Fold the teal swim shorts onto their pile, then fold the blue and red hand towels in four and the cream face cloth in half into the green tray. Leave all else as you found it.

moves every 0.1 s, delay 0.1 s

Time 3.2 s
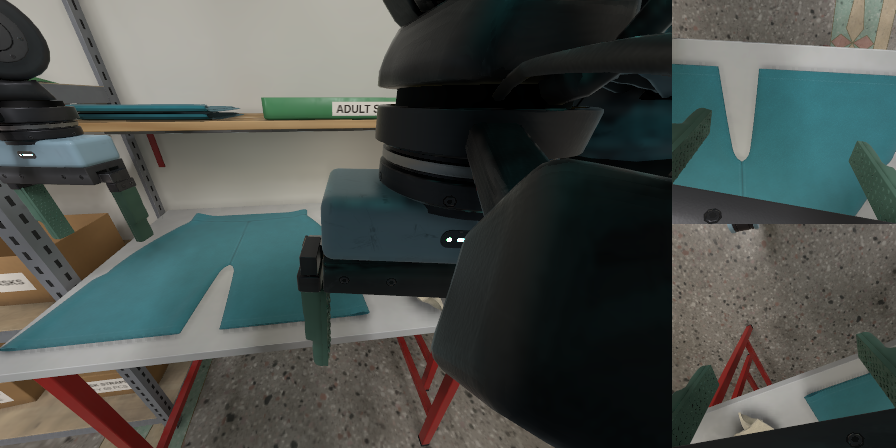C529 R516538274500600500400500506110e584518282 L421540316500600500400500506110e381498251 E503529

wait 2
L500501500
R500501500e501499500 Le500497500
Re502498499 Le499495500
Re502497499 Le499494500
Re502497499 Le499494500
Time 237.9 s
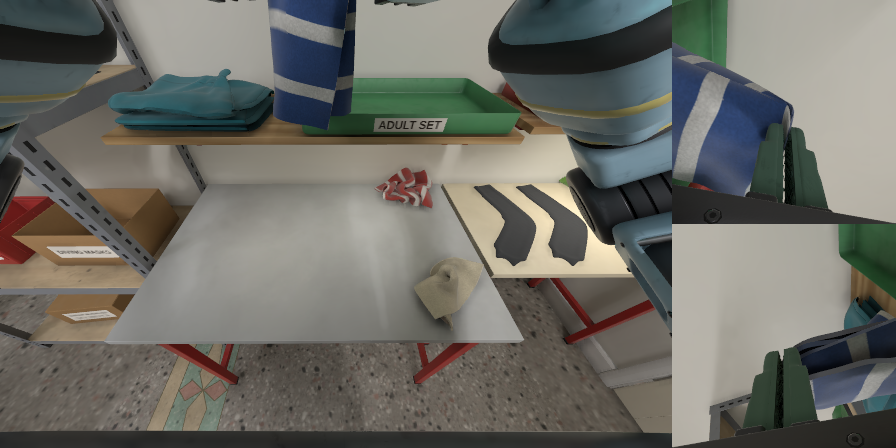C546 R510488348465513593500599486003e584535299 L485488348533513594500401514004e407528293 E500546

hold
hold
hold
hold
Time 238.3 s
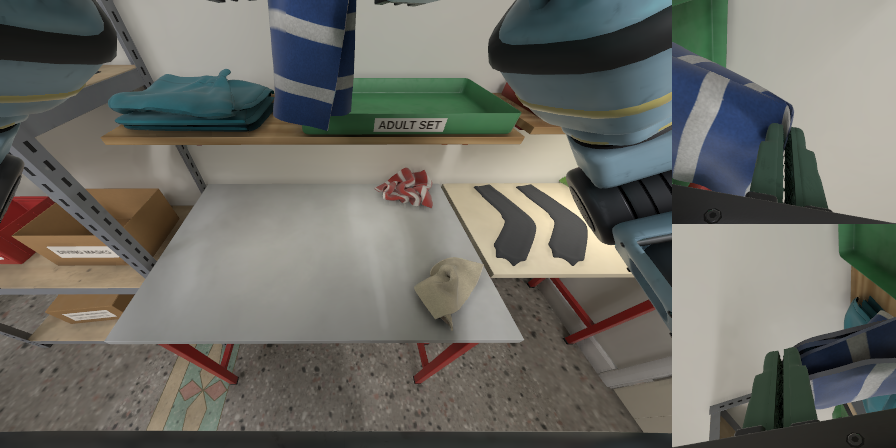C546 R510488348465513593500599486003e584535299 L485488348533513594500401514004e407528293 E500546

hold
hold
hold
hold
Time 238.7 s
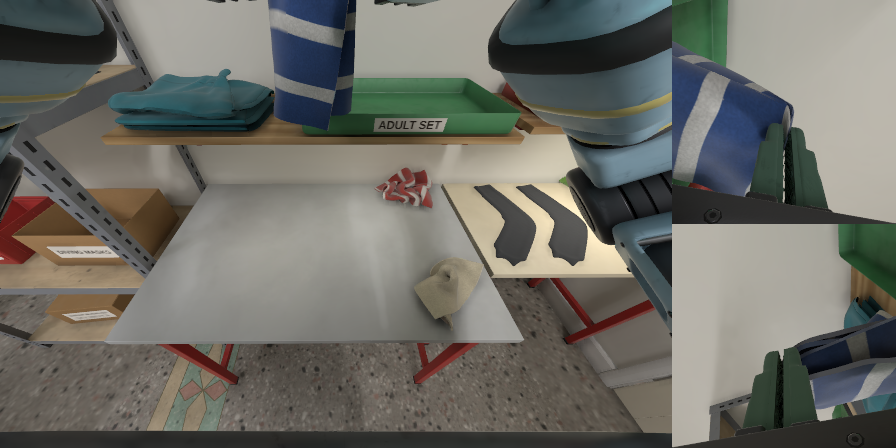C546 R510488348465513593500599486003e584535299 L485488348533513594500401514004e407528293 E500546

hold
B506499500
B519495500
B534490501
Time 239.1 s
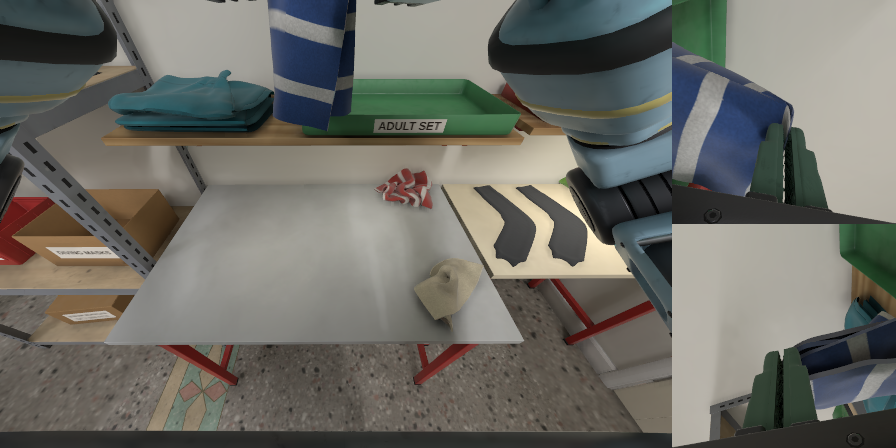C546 R510488348465512593500599487003e584535299 L485488348533513594500401513004e407529293 E500546

B545487501
B549486500
B544488500
B532491501
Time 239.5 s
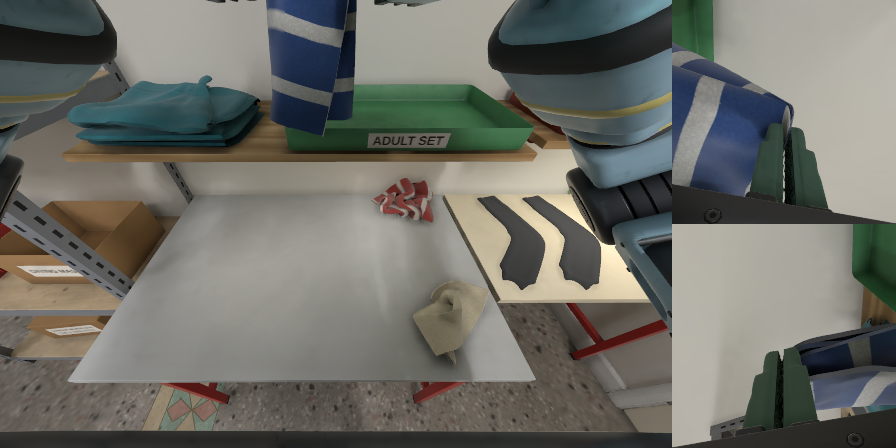C546 R510488348464513593500599486003e583535295 L485488348533513594501401514004e406528290 E500546

B516495501
hold
hold
R499498496500500500500
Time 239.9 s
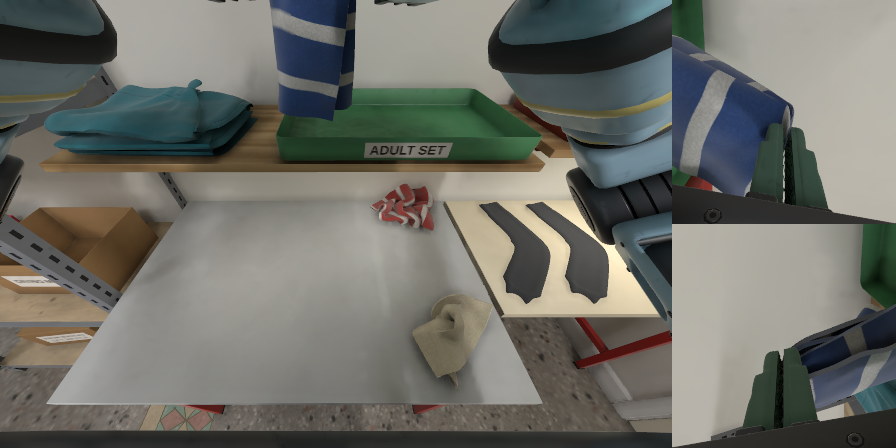C546 R510488348464513593500599486003e584535299 L485488348533513594500401514004e407528293 E500546

hold
hold
hold
hold
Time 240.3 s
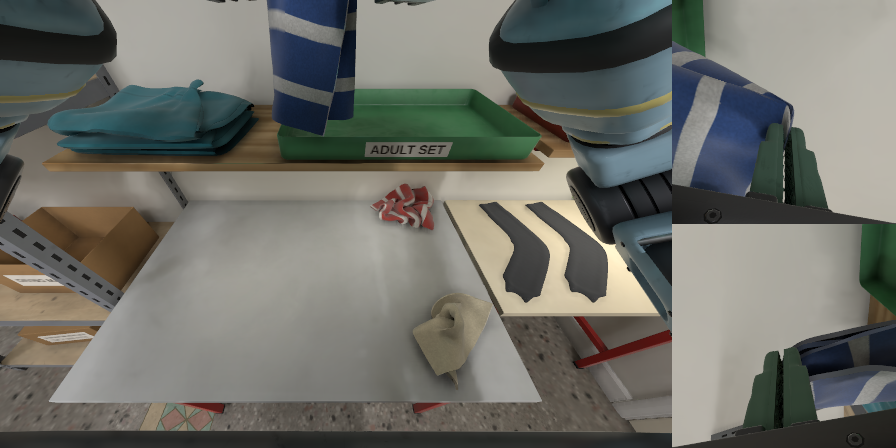C546 R510488348464513593500599486003e584535298 L485488348533513594500401514004e407528293 E500546

hold
hold
hold
hold
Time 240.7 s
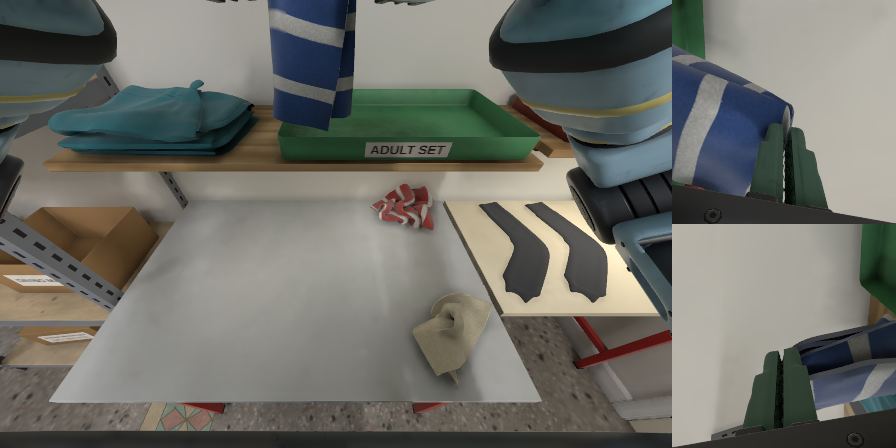C546 R510488348464513593500599486003e584535298 L485488348533513594500401514004e407528293 E500546

hold
hold
hold
hold
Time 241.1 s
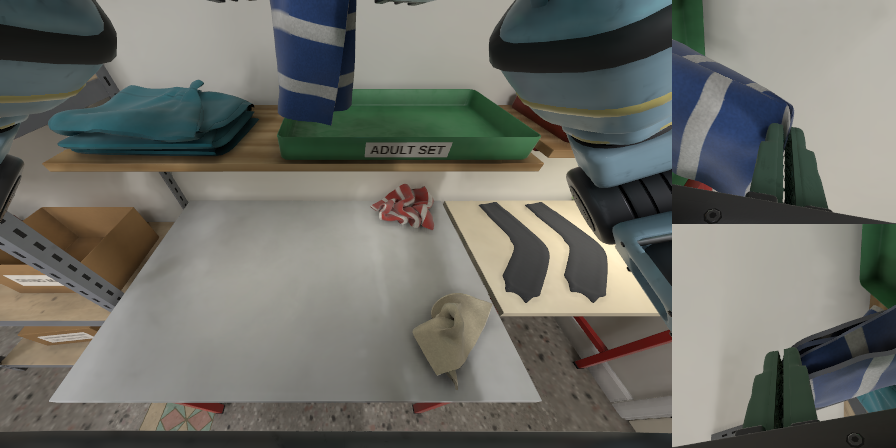C546 R510488348464513593500599486003e584535299 L485488348533513594500401514004e407528293 E500546

hold
hold
hold
hold
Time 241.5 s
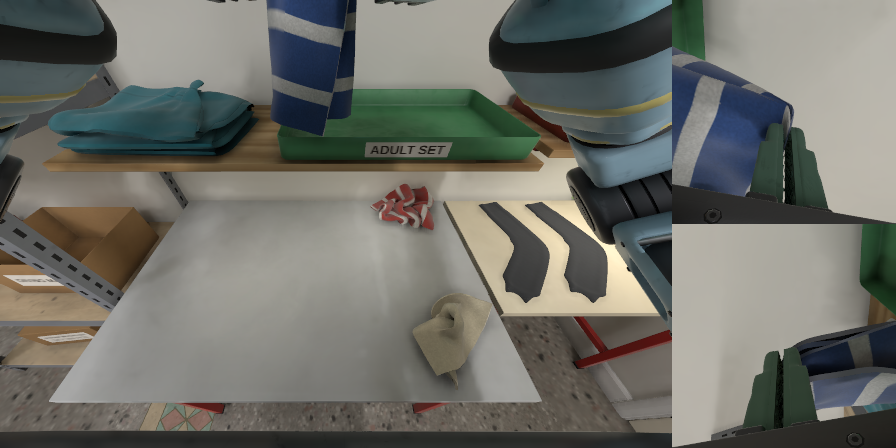C546 R510488348464513593500599486003e584535299 L485488348533513594500401514004e407528293 E500546

hold
hold
hold
hold
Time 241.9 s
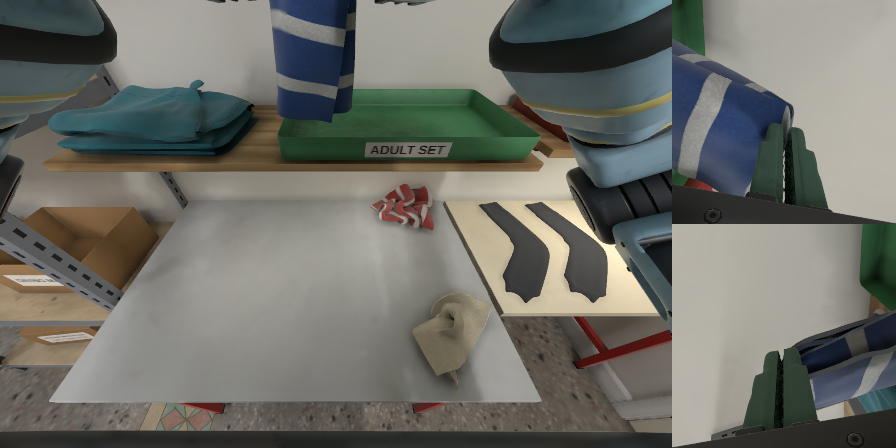C546 R510488348464513593500599486003e584535299 L485488348533513594500401514004e407528293 E500546

hold
hold
hold
hold
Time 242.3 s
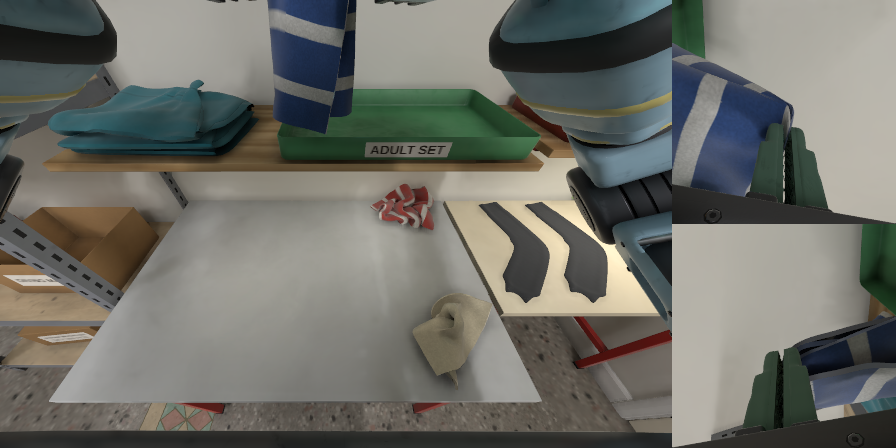C546 R510488348464513593500599486003e584535299 L485488348533513594500401514004e407528293 E500546

hold
hold
hold
hold
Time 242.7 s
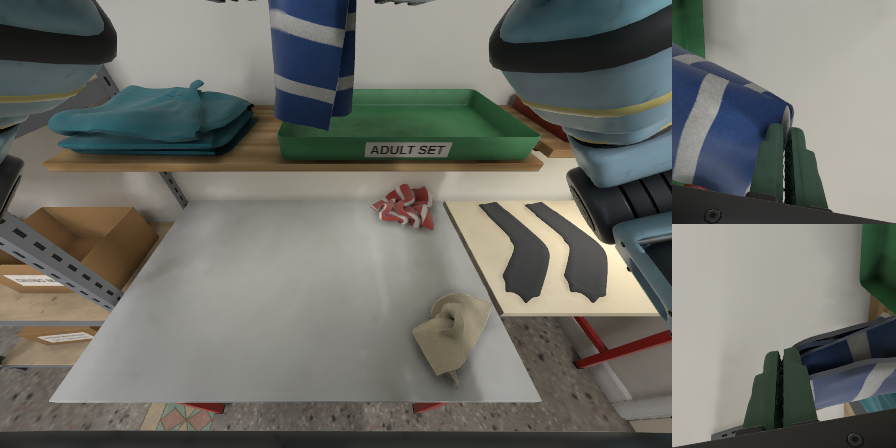C546 R510488348464513593500599486003e584535299 L485488348533513594500401514004e407528293 E500546

hold
hold
hold
hold
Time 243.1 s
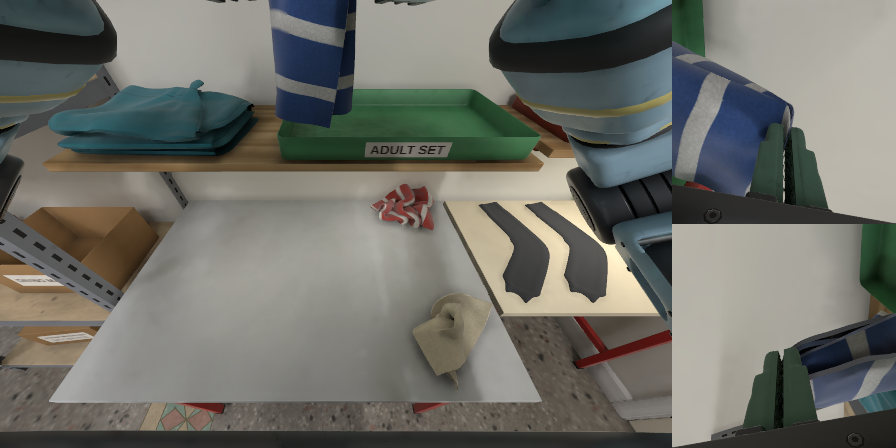C546 R510488348464513593500599486003e584535299 L485488348533513594500401514004e407528293 E500546

hold
hold
hold
hold
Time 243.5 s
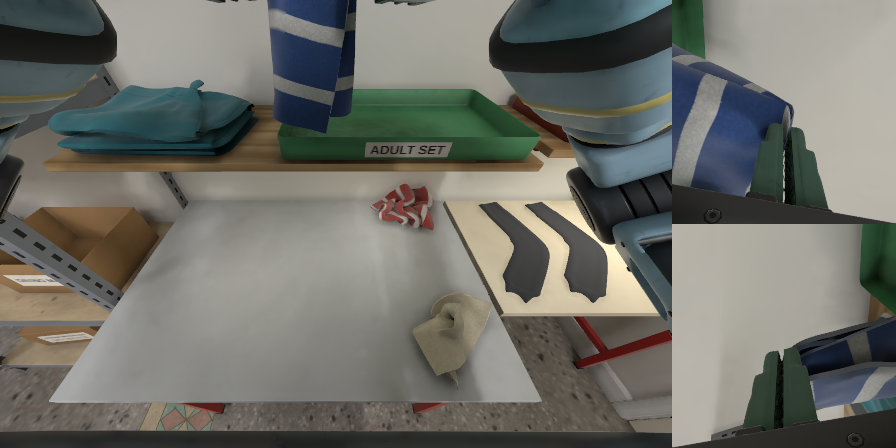C546 R510488348464513593500599486003e584535299 L485488348533513594500401514004e407528293 E500546

R501500506 L501500506500500500500
R502500512499500500500 L502500512
R503501516 L503501516499500500500
R503501516499500500500 L503501516
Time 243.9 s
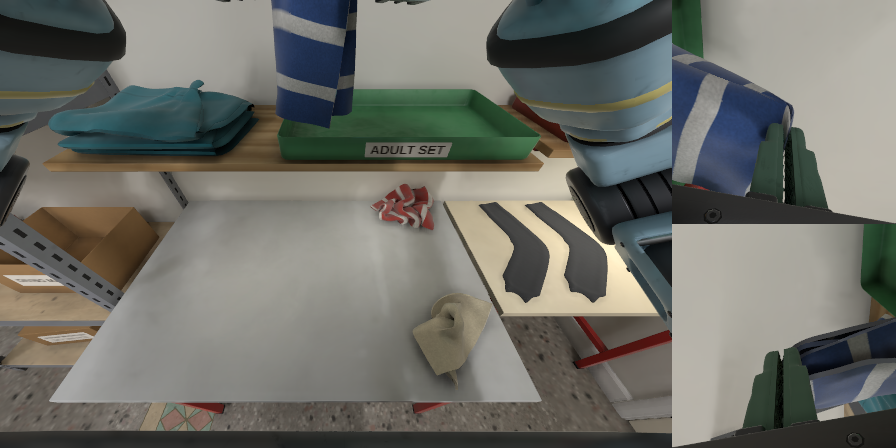C546 R510488351465514592500599485003e584535299 L486488351533514593500401514004e408528294 E500546

R503501517499500500500 L503501517499500500500
R503501518499500500500 L504501517
R503502519499500500500 L504501518499500500500
R503502519499500500500 L503502519
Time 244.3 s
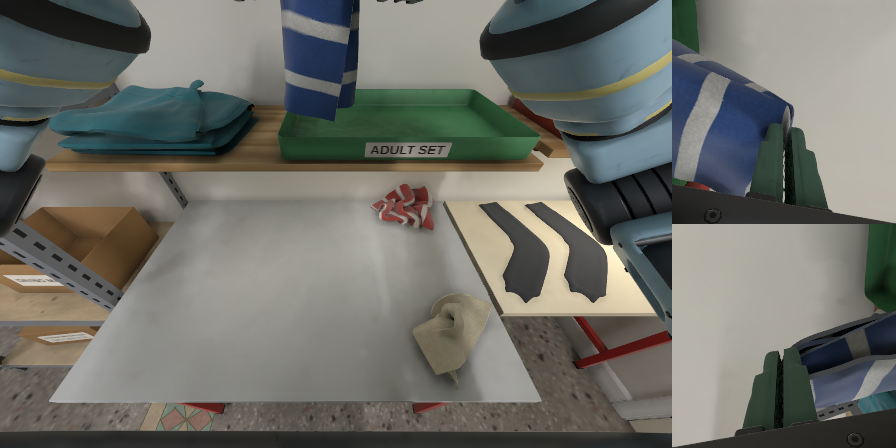C546 R512488359465516592500599483003e584535299 L488488359533516593500401516004e411529295 E500546

R503502520499500500500 L503502520499500499500
R503502520499500500500 L503503521
R503503521499500500500 L503503521499500500500
R503503522498500500500 L502503521499500500500
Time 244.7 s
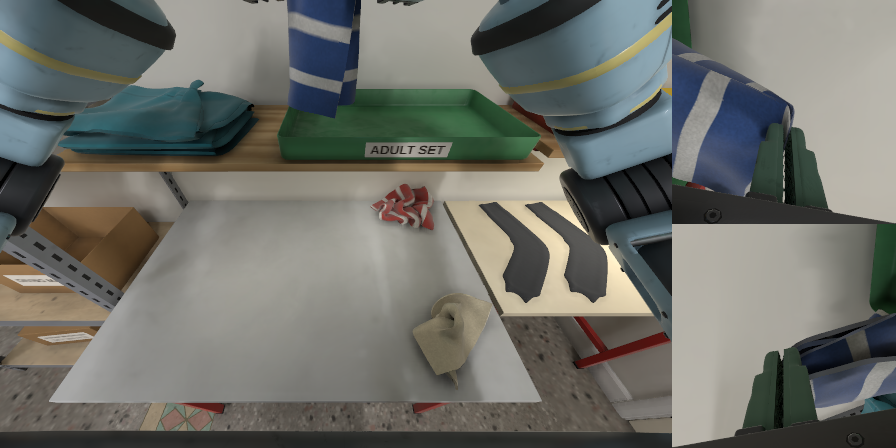C546 R513489368465517592500598481003e582535299 L489489368533517593500402518004e414529296 E500546

R502503522 L502502522499500500500
R502503522499500500500 L502503523498500500500
R502504523498500500500 L502504523
R502504524 L502505523499500500500
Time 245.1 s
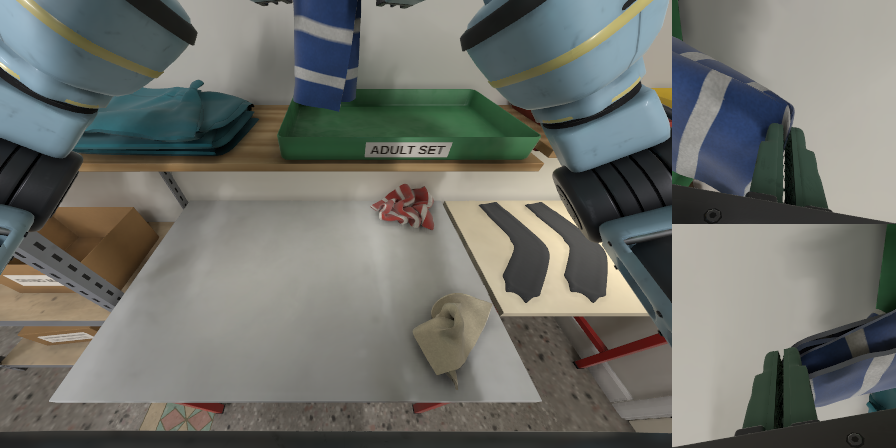C546 R514491378465520591500598479003e580534299 L490491378533520592500402521004e419528297 E500546

R502505525498500500500 L501506524498500500500
R502507525498500500500 L501506525498500500500
R501507524498500500500 L501506524498500500500
R501508523 L502508523
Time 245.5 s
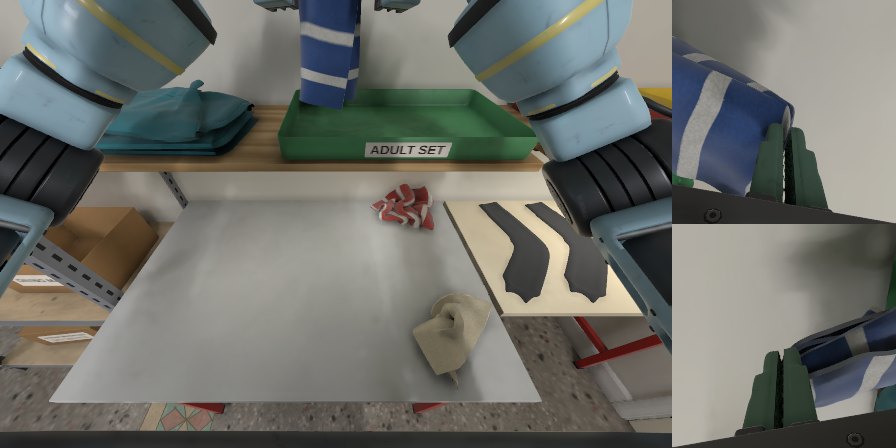C546 R515493389464523591500597475003e576533300 L491493389533523592500403524004e425527298 E500546

R501508522499501500500 L501509522498500500500
R501510521498501500500 L501511521498500500500
R500512519497500500500 L500511519498500500500
R501515517497500500500 L500515517497500500500
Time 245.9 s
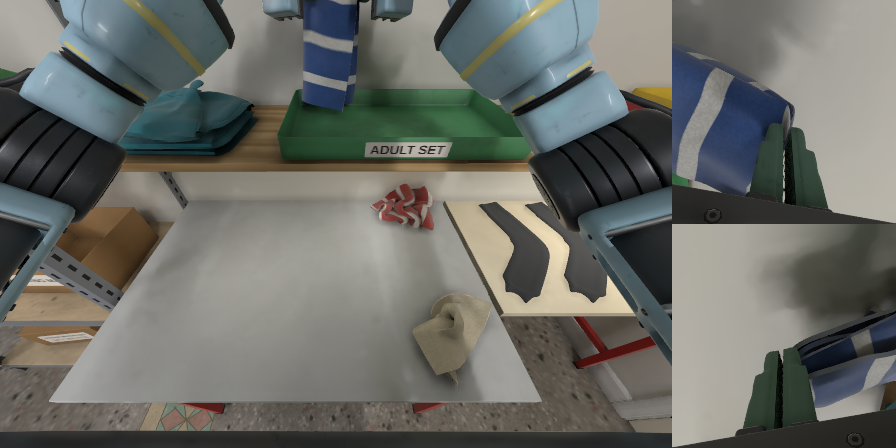C546 R515497399465525590500596473002e571531300 L491497399533525591500404527004e431526299 E500546

R500516511497500500500 L500516511496500500500
R500517504497500500500 L500517504496500500500
R499516493497500500500 L499516493497500500500
R499514484496500500500 L498514484496500500500
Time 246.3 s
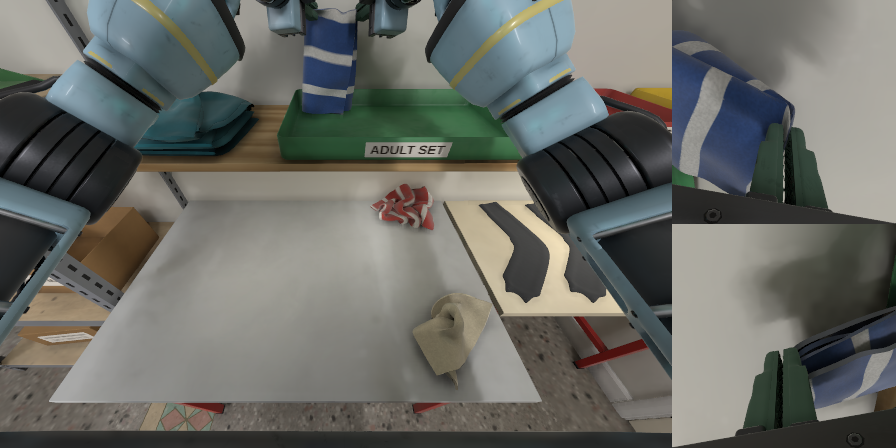C546 R515504402465530589500595468002e568531300 L491504402533530589500405532004e435527299 E500546

R498513482496500500500 L497513482495500500500
R498513484495500500500 L498513484495500500500e485503499
R499513486495500500500 L498513486494500500500e487503498
R499512487495500500500 L499512486494500500500
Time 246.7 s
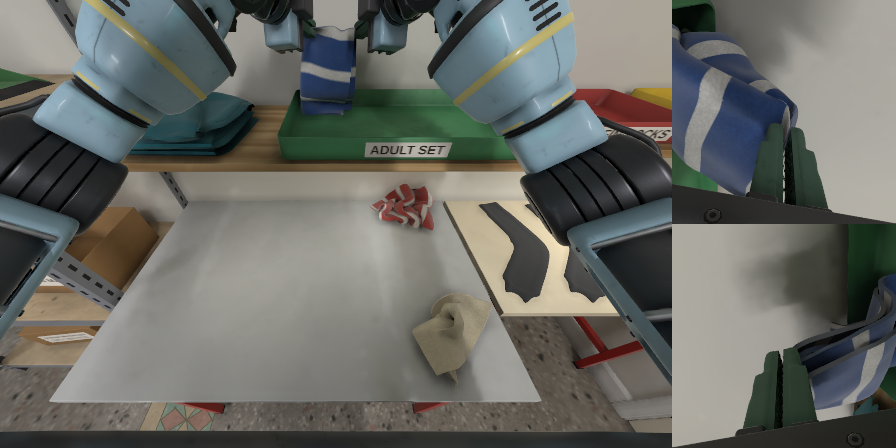C546 R514510395465535587500593462002e573537301 L490510395533535588500407537004e428532300 E500546

R498511487495500500500 L499512487495500500500
R499510487495500500500 L499511488495500500500
R499511488495500500500 L498511489495500500500
R499510490496500500500 L499509490496500500500
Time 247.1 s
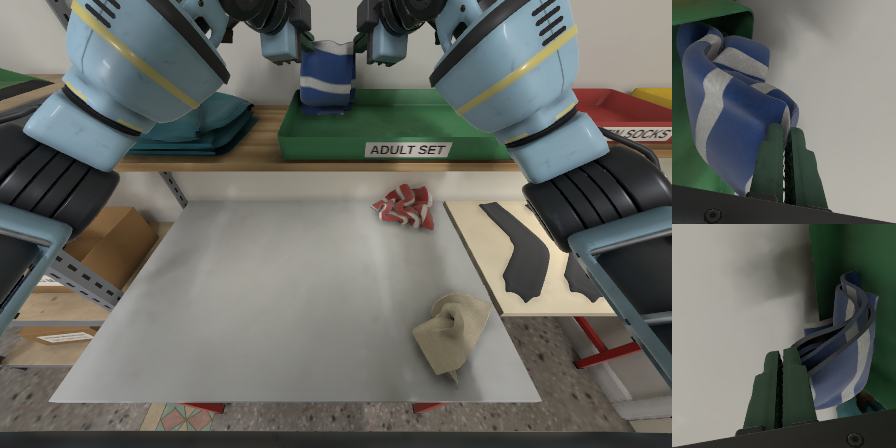C546 R514515389465541584500590456002e575540300 L490515389533542585500410544004e424534299 E500546

R499506494 L499506494
hold
L500500500499500500500
hold
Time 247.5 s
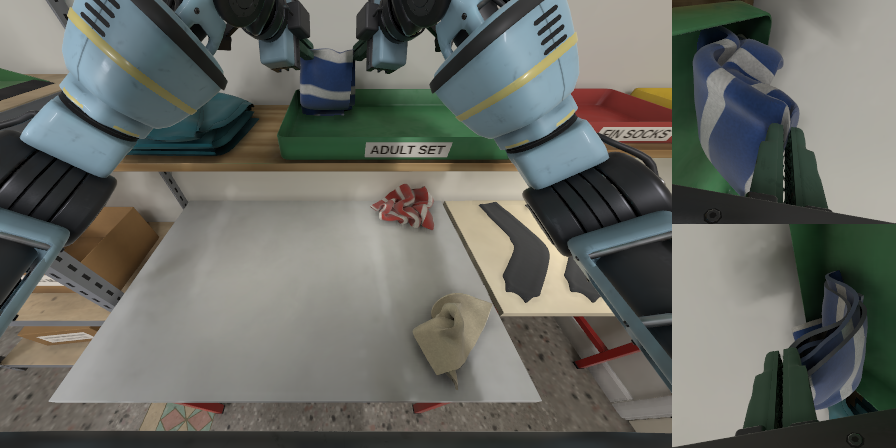C546 R514517387465543583500589454002e576541300 L489517387533544584500411546004e422535299 E500546

hold
R500499500499500500500
R500500499 L500501499499500500500
R499504495498500500500 L500504495498500500500
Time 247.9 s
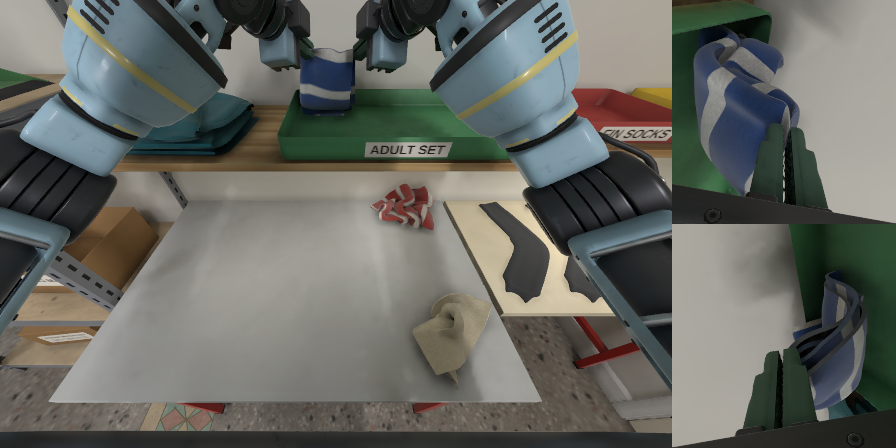C546 R514517387465544583500588453002e576541300 L489517387533544583500412547004e422535299 E500546

R499509491497500500500 L499508491496500500500
R499511488496500500500 L499511488495500500500
R499512487495500500500 L499512487495500500500
R499512486494500500500 L498513486494500500500
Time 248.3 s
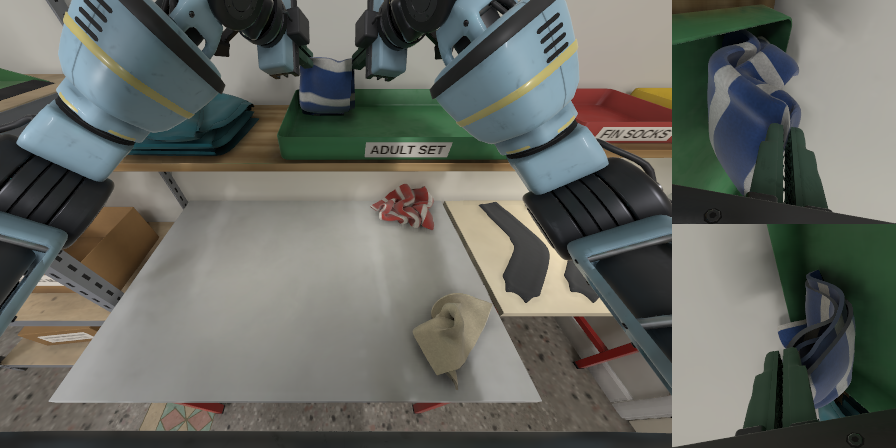C546 R513521383465548580500586449002e577543300 L489521383533549581500414551004e421536299 E500546

R499514485494500500500 L498514485494500500500
R498515484494500500500 L499515484494500500500
R498515483493500500500 L499515483493500500500
R499516483493500500500e506504499 L498516483493500500500
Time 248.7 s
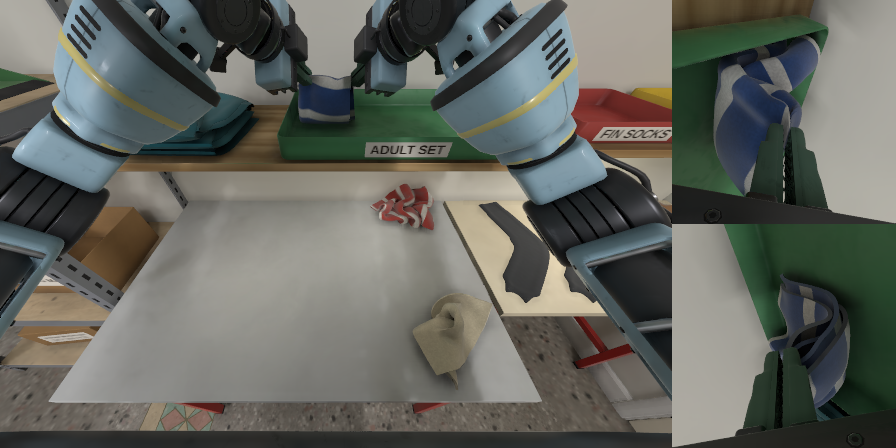C546 R512527376465555576500581442002e579546300 L488527376533555577500419558004e418539298 E500546

R499517483493500500500 L498517483493500500500
R498516483493500500500 L499516483493501500500
R498515483493500500500 L499515483493500500500
R499516484493500500500 L499516484493500500500
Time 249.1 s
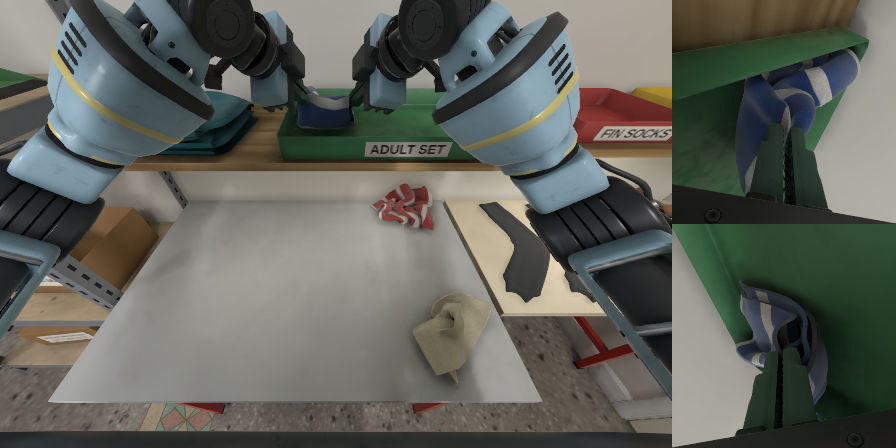C546 R512534369465562570499575434002e581549299 L487534369533562571500425566004e414542297 E500546

R499515486494500500500 L499516486493500500500
R499514488494500500500 L499515488493500500500
R500515489494500500500 L500515488493500500500
R500514490494500500500 L500514490494500500500
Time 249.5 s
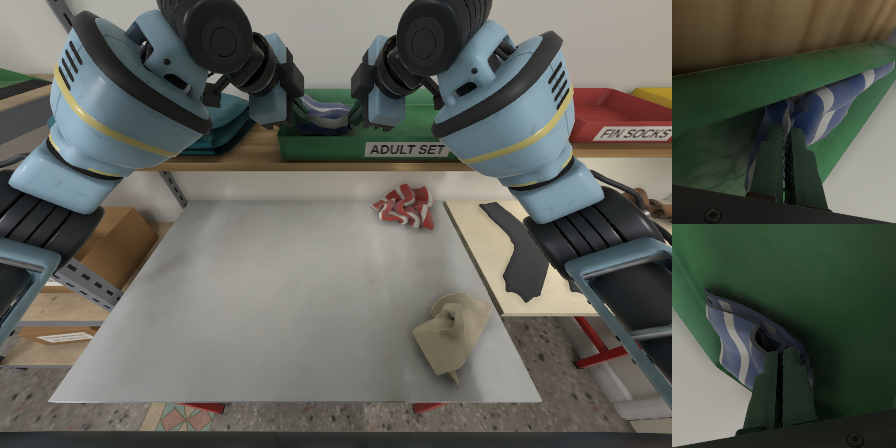C546 R511540363465568564499569427002e582552299 L487540363533569565500431573004e413545296 E500546

R500512492495500500500 L500512492495500500500
R500507495497500500500 L500508495
L500504499498500501500
hold
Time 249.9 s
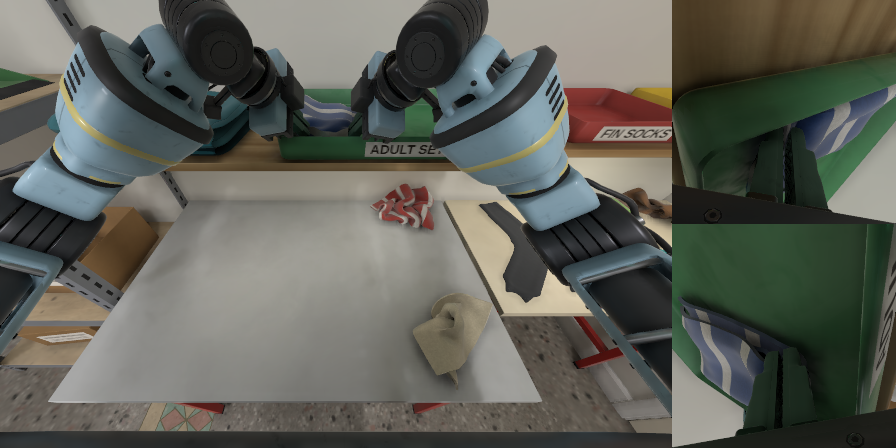C546 R511544360465571561499564424002e582554298 L487544360533572561500435576004e412547296 E500546

L500501500
hold
hold
R503499500 L504500500
R507498499 L507499499
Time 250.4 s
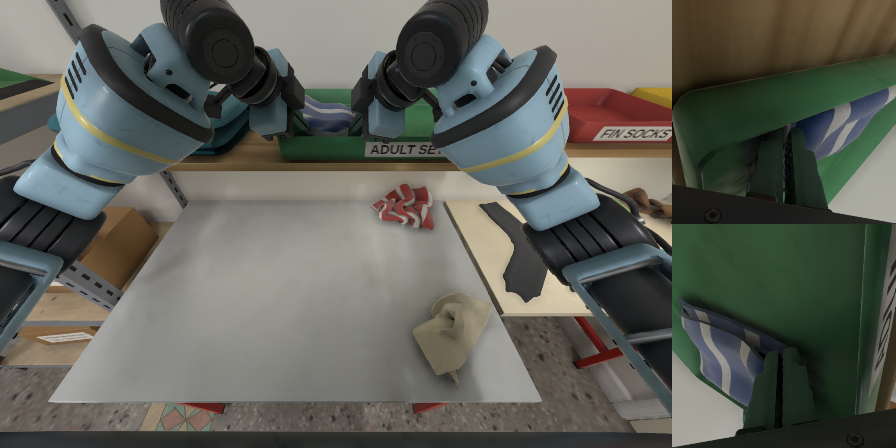C546 R511544360465571560499564423002e582554298 L487544360532572561500436577004e412547296 E500546

R510498498499500500500 L509499498
R510500498498500500500 L510499498498500500500
R508501497497500500500 L510500497497500499500
R507501497497500500500 L508501496497501499500
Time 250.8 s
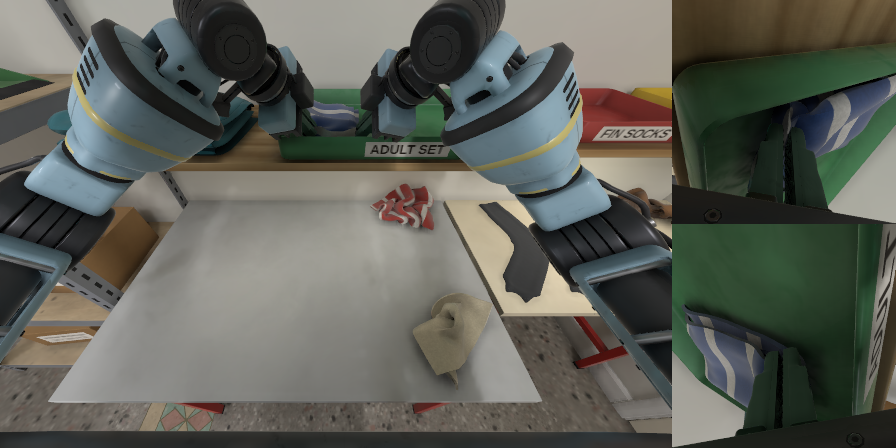C546 R515544359465572559499563422002e585554298 L491544359532573560500437578004e415546297 E500546

R504500498
R501500499 L501501499499500500500
hold
hold
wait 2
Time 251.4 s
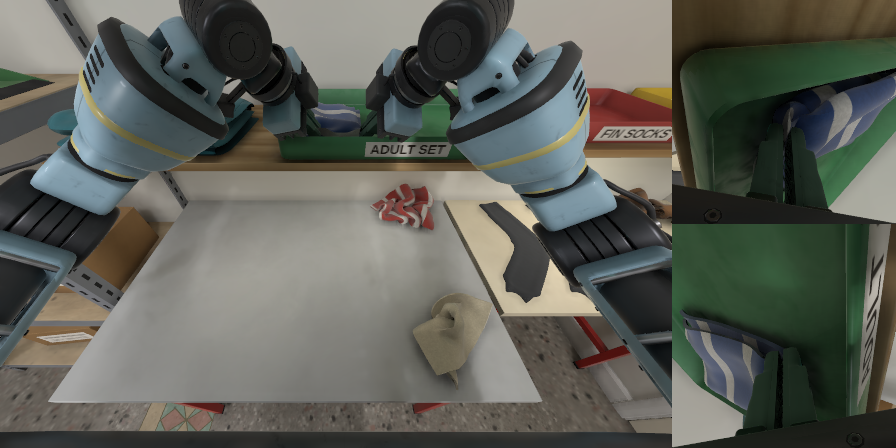C546 R517544358465574558499562421002e586554297 L493544358533574558500438579004e416546298 E500546

R497500500 L498500500
R495500500 L495500500
R494500500 L493501500499500500500
R494500500 L493501500
R496500500
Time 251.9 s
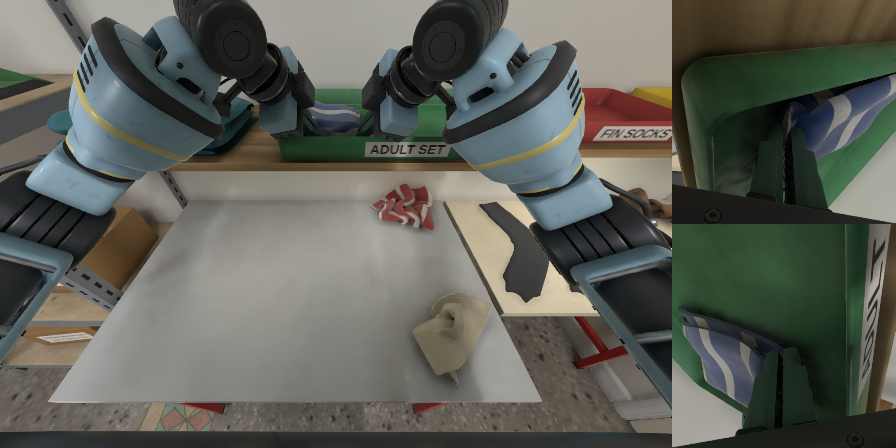C546 R515544358465574558499562421002e585554298 L491544358533574558500438579004e415546297 E500546

hold
hold
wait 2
R500500500500500500506 L500500500500500500515
L500500501500500500504
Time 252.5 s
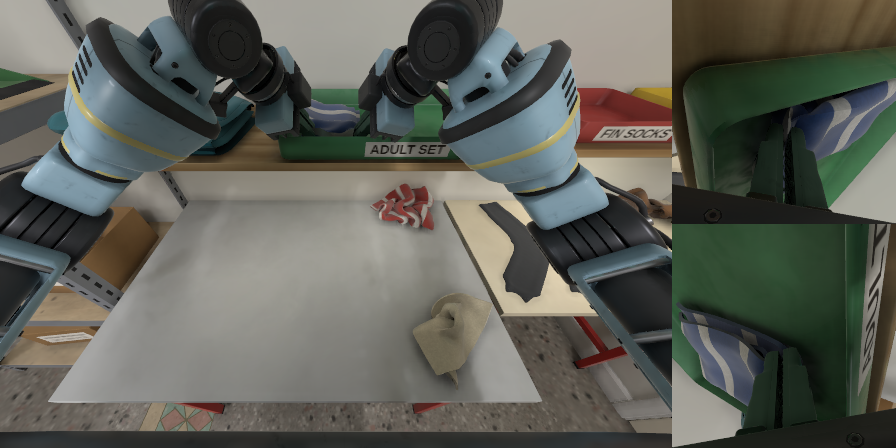C546 R514544358465574558499562421002e584554298 L490544358533574558500438579004e415546297 E500546

hold
hold
R500499500500500500506 L500499500500500500506
R500499501
